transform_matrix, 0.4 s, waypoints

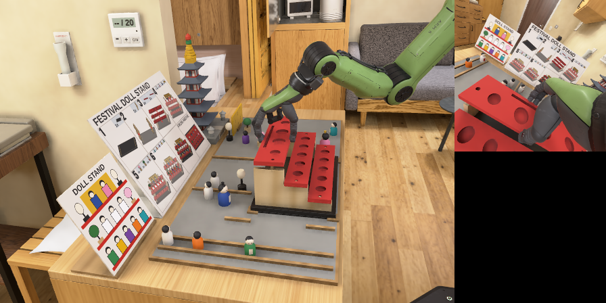R 576 -355 156, 4 4 -100, 72 -69 0, 64, tips 13 7 124, 24 85 126, 6 85 125, -10 43 56. Base. Camera 1109 428 592, -40 -80 -45, -88 48 -7
matrix: 0.690 0.723 0.037 0.576 0.722 -0.691 0.038 -0.355 0.053 0.000 -0.999 0.156; gripper: 0.064; thumb: 0.013 0.007 0.124; index: 0.024 0.085 0.126; middle: 0.006 0.085 0.125; ring: -0.010 0.043 0.056
base: 0.000 0.000 0.000

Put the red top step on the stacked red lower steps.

matrix: 0.690 0.723 0.037 0.575 0.722 -0.691 0.037 -0.355 0.053 0.001 -0.999 0.150; gripper: 0.048; thumb: 0.018 0.052 0.114; index: 0.022 0.062 0.123; middle: 0.005 0.065 0.121; ring: -0.010 0.042 0.057
